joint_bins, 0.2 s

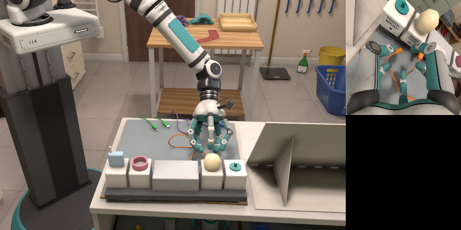R joints -31 77 59 116 -51 48, 760 216 929, 52 -50 -69, -81 -54 -22, 64, tips 0 -40 147, 38 -12 147, 24 32 146, -24 32 146, -38 -12 146. Torso joints 860. Base. Camera 1299 -414 1560, -64 56 -53, 67 75 0

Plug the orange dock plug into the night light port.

128 120 135 129 128 127 103 128 128 128 128 128 128 128 128 128 128 128 128 128 128 128 115 128 128 128
